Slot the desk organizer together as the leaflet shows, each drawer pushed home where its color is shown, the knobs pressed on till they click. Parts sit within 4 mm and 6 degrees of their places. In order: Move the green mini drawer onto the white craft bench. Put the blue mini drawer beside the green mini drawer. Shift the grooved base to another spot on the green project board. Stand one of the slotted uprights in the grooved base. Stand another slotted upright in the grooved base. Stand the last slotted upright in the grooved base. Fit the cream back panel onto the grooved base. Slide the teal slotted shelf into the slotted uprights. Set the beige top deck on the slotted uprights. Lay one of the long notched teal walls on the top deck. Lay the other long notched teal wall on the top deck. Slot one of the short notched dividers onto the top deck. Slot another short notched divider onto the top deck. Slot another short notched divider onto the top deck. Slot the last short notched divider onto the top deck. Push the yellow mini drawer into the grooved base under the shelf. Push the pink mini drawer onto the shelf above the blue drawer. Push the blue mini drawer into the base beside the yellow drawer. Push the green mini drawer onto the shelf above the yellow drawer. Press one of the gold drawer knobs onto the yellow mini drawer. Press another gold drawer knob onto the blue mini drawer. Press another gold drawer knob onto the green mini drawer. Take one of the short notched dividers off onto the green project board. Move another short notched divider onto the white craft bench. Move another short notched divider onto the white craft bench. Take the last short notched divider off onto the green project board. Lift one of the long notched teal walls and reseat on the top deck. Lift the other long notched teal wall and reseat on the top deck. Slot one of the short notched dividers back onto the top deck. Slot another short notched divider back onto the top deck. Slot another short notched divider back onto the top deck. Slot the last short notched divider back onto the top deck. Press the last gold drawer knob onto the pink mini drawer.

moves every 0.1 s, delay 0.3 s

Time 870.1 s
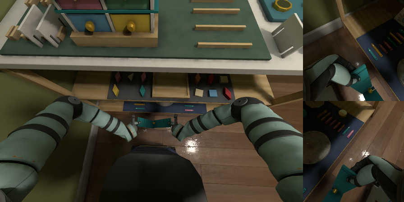C571 R525686269440572534576564498001t513532604i519545605m503546605e577585267 L472686271561572533577437493001t512468604i517455605m503454604e420587272

R500496499e499497499 L500496500e502497499
R500496499e498496499 L500496499e502497499
R500496499e498496499 L500496499e502497498
R500496500e499496499 L499496499e501497499
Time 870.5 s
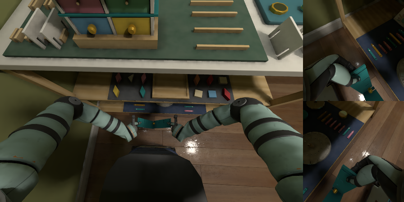C571 R526687270440572534577564499001t513532604i518545605m503546605e577585268 L472687272561572533577437493001t512468604i517455605m503454604e420587273

R500496499e499497499 L499496500e501497499
R500495499e499496499 L500495500e502497499
R500495500e498495499 L500495500e502496499
R500496500e498496499 L500495499e502496498
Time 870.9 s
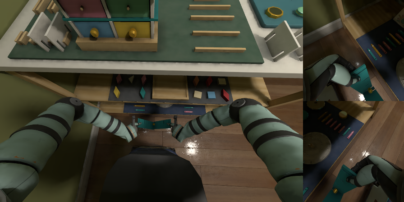C570 R526688271440572534576564499001t513532604i517545605m503546605e576586268 L472688273562572533577437493001t512468604i517455605m503454604e421588273

R500496499e498496499 L500495499e502497499
R500495499e499496499 L500496500e502497499
R500495499e499496499 L500496500e502497498
R501495500e498495499 L500495500e502496498
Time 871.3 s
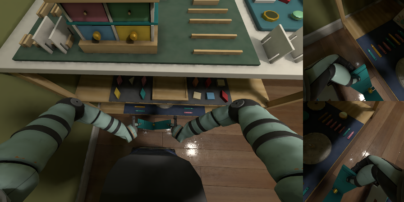C570 R526689273440572534577564499001t513532604i517545605m503546605e576586269 L472689274562572533577437493001t512468604i517455605m503454604e421588274

R501495500e498495499 L500495499e502496499
R500495500e498496499 L500495499e502496499
R500495499e498496498 L500495499e502496499
R500495499e498496498 L500495499e502496498
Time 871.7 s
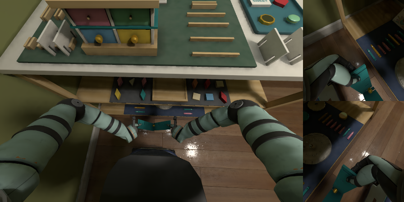C569 R526689274440572534576564499001t513532604i517545605m503546605e576586269 L472690276562572533577437493001t512468604i517455605m503454604e421589274

R500495500e498496498 L500495499e502496498
R500495500e498496499 L500495500e502496498
R500495499e498495499 L500495500e502496498
R500495499e498495499 L500495499e502495498
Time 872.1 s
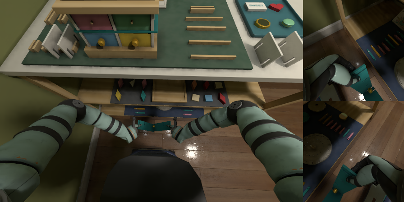C568 R526690275440572534577564499001t513532604i517545605m503546605e575587270 L472691277562572533577437493001t512468604i517455605m503454604e422589275

R500495499e498495498 L499494499e502495499
R500495499e498495498 L499494500501500500500e502495499
R500494500e498495499 L500494500e502495498
R500494500e498495499 L500495500e502495498
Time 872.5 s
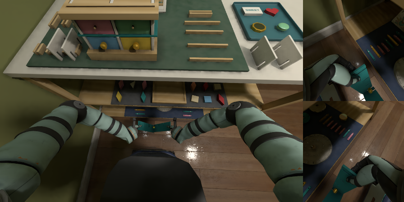C568 R526691276440572534576564499001t513532604i517545605m503546605e575587271 L472692278562572533577437493001t512468604i517455605m503454604e422590275

R500495499e498495498 L500495500e502495498
R500495499e498495498 L500494499e502495498
R500494500e498495499 L500494499e502495498
R500494500t501516494i500492497m500495498e498495499 L500495499e502495498
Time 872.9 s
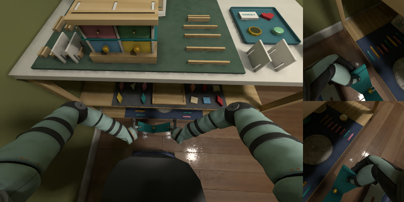C567 R526692278440572534577564499001t513532604i517545605m503546605e574588271 L472693280562572533577437493001t512468604i517455605m503454604e423590276

R500494500e498495498 L500495499e502495498
R500494499e498495498 L500494500e502495498
R500494499e497495498 L500494500e502494498
R500494499e497495498 L500494499e502495498
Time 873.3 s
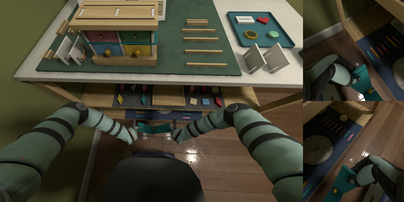C566 R526693279440572534577564499001t513532604i518545605m503546605e574588272 L472694282562572533577437493001t512468604i517455605m503454604e423591277

R500494499e498495498 L500494499e502495498
R500495499e498495498 L500494500e502495499
R500495500e497495498 L500494500e502494499
R500494500e498494498 L500494499e502494498
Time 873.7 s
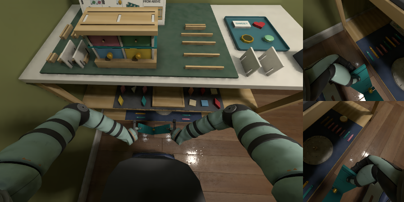C565 R526695281440572534576564499001t513532604i518545605m503546605e573589273 L472695283562571533577437493001t512468604i517455605m503454604e424591278

R500493499e498494498 L500494499e502494498
R500494499e498494498 L500494499e502494498
R500494499e497494498 L500494500e502494498
R500494500e497494498 L500494500e502494498
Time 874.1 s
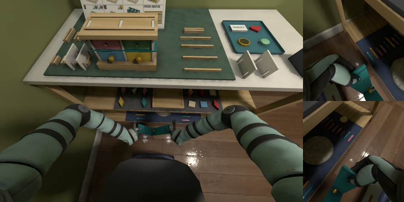C564 R526696283440572534577564499001t513532604i518545605m503546605e573589273 L472696285562571533577437493001t512468604i517455605m503454604e425592278

R500494500e498494498 L500494499e502494498
R500494499e498494498 L500494499e502494498
R500493499e498494498 L499493499e501494498
R500493500e498494498 L499493499e501494498
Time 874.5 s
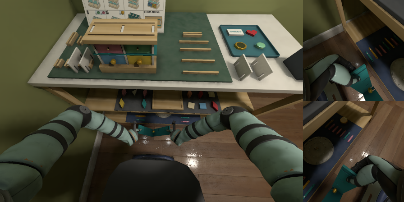C563 R526697284440572534577564499001t513532604i518545605m503546605e572590274 L473697287562572533577437492001t512468604i517455605m503454604e425592279

R500494500e498494498 L500494500e502494498
R501494499e497494498 L500494500e503494498
R501493499e498494498 L500493500e502494498
R500493499e498494498 L500493499e502494497
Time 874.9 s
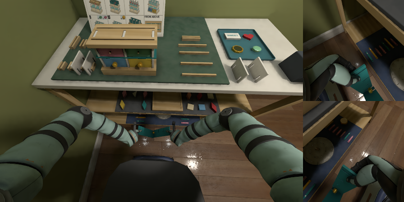C562 R526698286440572534576564498001t513532604i518545605m503546605e572591275 L472698288562572533577437492001t512468604i517455605m503454604e426593280

R499494499e497494498 L500493499e502494497
R500494500e497494498 L500493500e502494498
R500493500e498494498 L500494500e503494498
R500493499e498494498 L500494499e503494497
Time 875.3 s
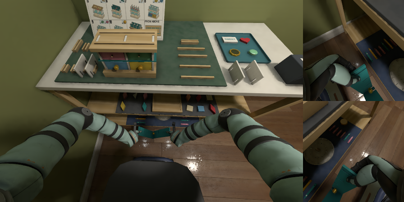C562 R527699288440572535576564498001t513532604i518545605m503546605e571591276 L473699290562572533577437492001t512468604i517455605m503454604e427593281

R500493499e497494498 L500493499e502494497
R500493499e497494498 L500493499e502494497
R500494500e498494498 L500493499e502494498
R501494500e498494498 L500493500e502494498
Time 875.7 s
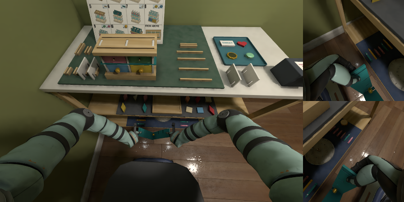C561 R527700290440572535577564498001t513532604i518545605m503546605e570592277 L473701292562571533577437492001t512468604i517455605m503454604e427594282

R500493499e498494498 L500493500e502494497
R500493499e497494497 L500493499e503494497
R500493499e497494498 L500493499e503494497
R500493499e497494498 L500494499t501484494m500505499e503494498
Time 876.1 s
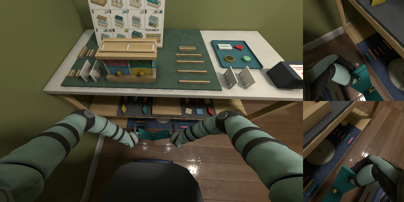C560 R527701292440572535576564498001t513532604i518545605m503546605e570592277 L473701294562572533577437492001t512468604i517455605m503454604e428594282

R500493500e497494498 L500494499e503494498
R500493500e498494498 L499493499e502494497
R500493499e498494497 L499493499e501494497
R500493499e497494498 L500493499e502494497
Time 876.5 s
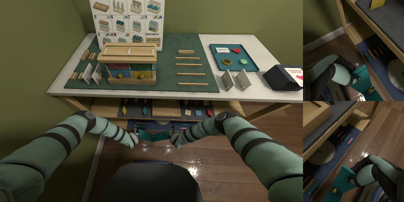C559 R527702293440572535576564498001t513532604i518545605m503546605e569593278 L473703296562571533577437492001t512468604i517455605m503454605e429595283

R500493499e497494498 L500493500e503494498
R500493499e497494498 L500493500e503494498
R500493499e497494497 L500493500e502494497
R500493499e498494497 L500492499e502494497
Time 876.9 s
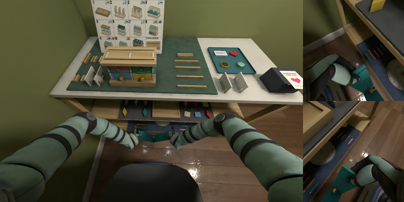C558 R527703295440572535576564498001t513532604i518545605m503546605e568593279 L473704298562572533577437492001t512468604i517455605m503454605e429596284

R500493499e498494498 L500492499e502494498
R500493500e497494498 L500493499e503494498
R500493500e497493498 L500493500e503494497
R501493499e497493498 L500493500e502494497
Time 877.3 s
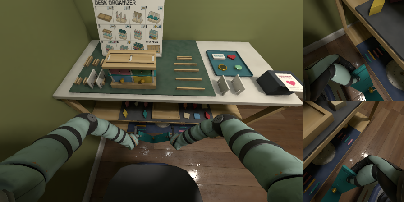C557 R527704297440572535576564498001t513532604i518545605m503546605e568594280 L473705300562572533577437492001t512468604i517455605m503454605e430596285

R500493499e498494498 L500493499e502494497
R500492500e498494498 L500493499e502494498
R500492500e498493498 L500493499t502485494m501506497e502494497
R500493499e497494497 L500493499e502494497
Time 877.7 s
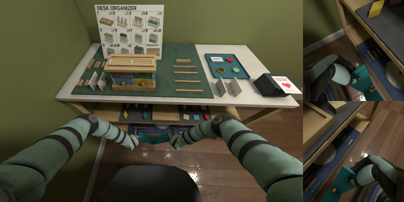C556 R527705299440572535576564498001t513532604i518545605m503546605e567594281 L473706302562572533577437492001t512468604i517455605m503454605e431596286

R500493499e497494497 L500492500e502493498
R500493499e497494498 L500492499e502493498
R500493499e497494498 L500493499e502494498
R500493499e498494497 L500493500e503494497
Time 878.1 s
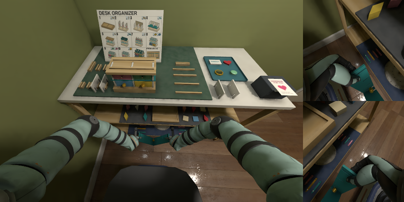C555 R527706301440572535576564498001t513532604i518545605m503546605e566595281 L474706303562572533577437492001t512468604i517455605m504454605e432597286

R500493499e498494497 L499493500e502494497
R500492499e497494498 L499493499e502494497
R500492499e497494498 L500493499e502494498
R500493500e497494498 L500492499e502494498
